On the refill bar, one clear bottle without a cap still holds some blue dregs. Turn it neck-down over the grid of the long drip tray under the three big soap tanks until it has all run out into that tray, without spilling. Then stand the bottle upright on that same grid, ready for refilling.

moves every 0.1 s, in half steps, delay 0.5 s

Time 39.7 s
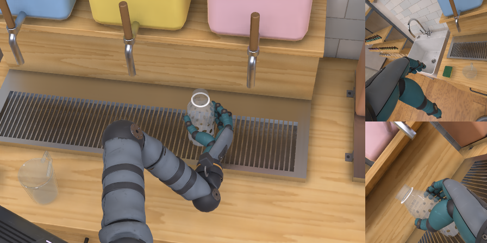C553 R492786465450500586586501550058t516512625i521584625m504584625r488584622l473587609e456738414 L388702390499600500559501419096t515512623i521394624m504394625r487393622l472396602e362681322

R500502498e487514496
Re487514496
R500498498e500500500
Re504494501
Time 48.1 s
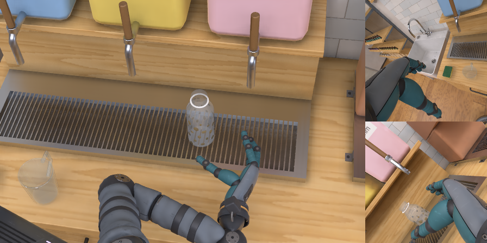C553 R504776433450500586586501550096t515488623i521605625m504606626r488607621l472605602e450771403 L388702390499600500559501419096t515512623i521394624m504394625r487393622l472396602e362680323

hold
hold
hold
hold
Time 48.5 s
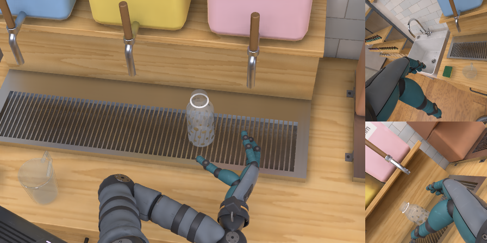C553 R504776433450500586586501550096t515488623i521605625m504606626r488607621l472605602e450771403 L388702390499600500559501419096t515512623i521394624m504394625r487393622l472396602e362680323

hold
hold
hold
hold
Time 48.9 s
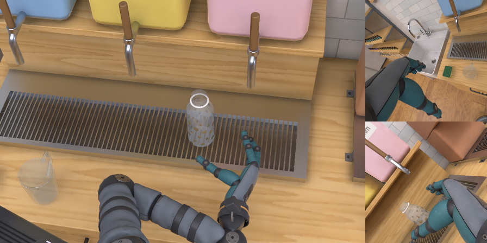C553 R504776433450500586586501550096t515488623i521605625m504606626r488607621l472605602e450771403 L388702390499600500559501419096t515512623i521394624m504394625r487393622l472396602e362680323

hold
hold
hold
hold
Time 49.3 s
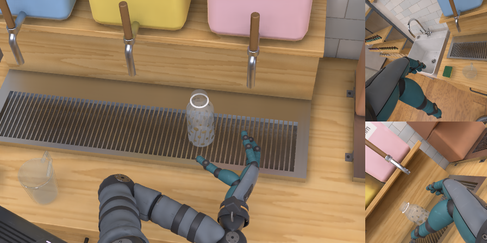C553 R504776433450500586586501550096t515488623i521605625m504606626r488607621l472605602e450771403 L388702390499600500559501419096t515512623i521394624m504394625r487393622l472396602e362680323

hold
hold
hold
hold
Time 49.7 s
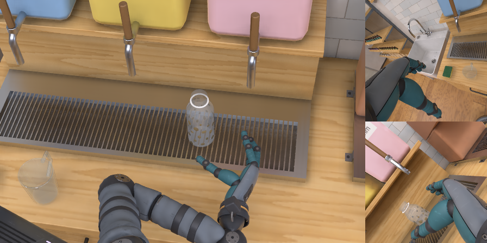C553 R504776433450500586586501550096t515488623i521605625m504606626r488607621l472605602e450771403 L388702390499600500559501419096t515512623i521394624m504394625r487393622l472396602e362680323

hold
hold
hold
hold
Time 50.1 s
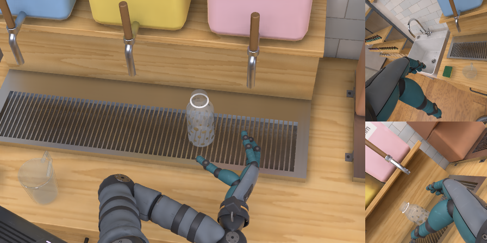C553 R504776433450500586586501550096t515488623i521605625m504606626r488607621l472605602e450771403 L388702390499600500559501419096t515512623i521394624m504394625r487393622l472396602e362680323

hold
hold
hold
hold
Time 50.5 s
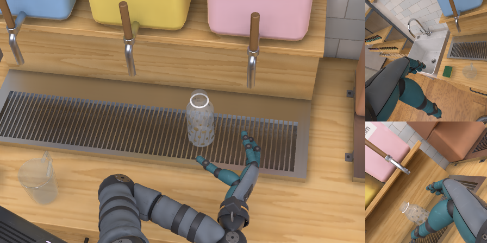C553 R504776433450500586586501550096t515488623i521605625m504606626r488607621l472605602e450771403 L388702390499600500559501419096t515512623i521394624m504394625r487393622l472396602e362680323

hold
hold
hold
hold
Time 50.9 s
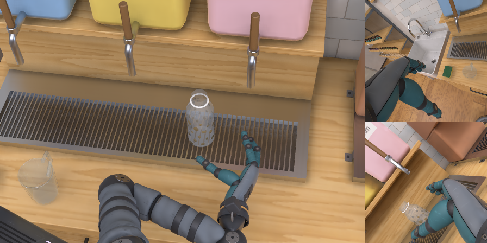C553 R504776433450500586586501550096t515488623i521605625m504606626r488607621l472605602e450771403 L388702390499600500559501419096t515512623i521394624m504394625r487393622l472396602e362680323

hold
hold
hold
hold
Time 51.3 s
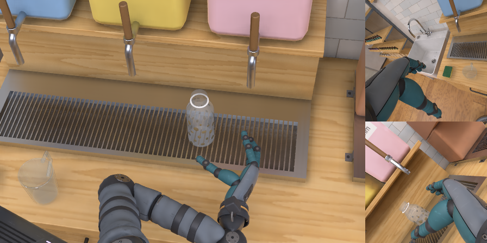C553 R504776433450500586586501550096t515488623i521605625m504606626r488607621l472605602e450771403 L388702390499600500559501419096t515512623i521394624m504394625r487393622l472396602e362680323

hold
hold
hold
hold
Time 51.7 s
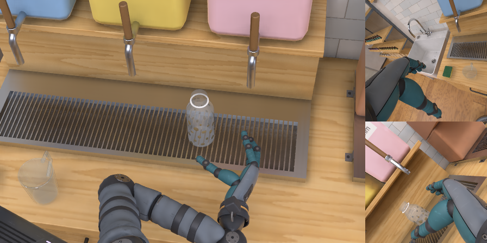C553 R504776433450500586586501550096t515488623i521605625m504606626r488607621l472605602e450771403 L388702390499600500559501419096t515512623i521394624m504394625r487393622l472396602e362680323

hold
hold
hold
hold
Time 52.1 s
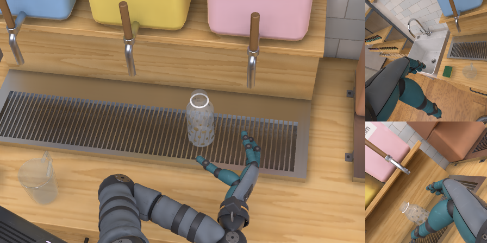C553 R504776433450500586586501550096t515488623i521605625m504606626r488607621l472605602e450771403 L388702390499600500559501419096t515512623i521394624m504394625r487393622l472396602e362680323

hold
hold
hold
hold
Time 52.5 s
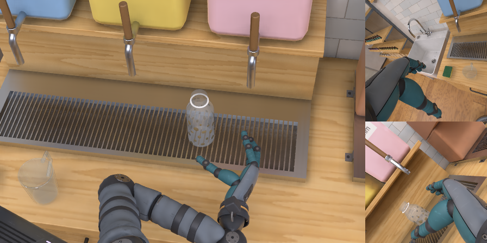C553 R504776433450500586586501550096t515488623i521605625m504606626r488607621l472605602e450771403 L388702390499600500559501419096t515512623i521394624m504394625r487393622l472396602e362680323

hold
hold
hold
hold
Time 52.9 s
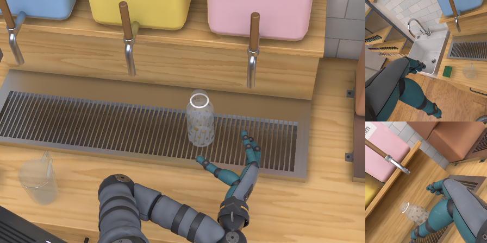C553 R504776433450500586586501550096t515488623i521605625m504606626r488607621l472605602e450771403 L388702390499600500559501419096t515512623i521394624m504394625r487393622l472396602e362680323

hold
hold
hold
hold
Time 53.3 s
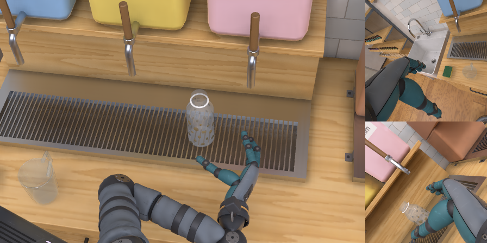C553 R504776433450500586586501550096t515488623i521605625m504606626r488607621l472605602e450771403 L388702390499600500559501419096t515512623i521394624m504394625r487393622l472396602e362680323

done
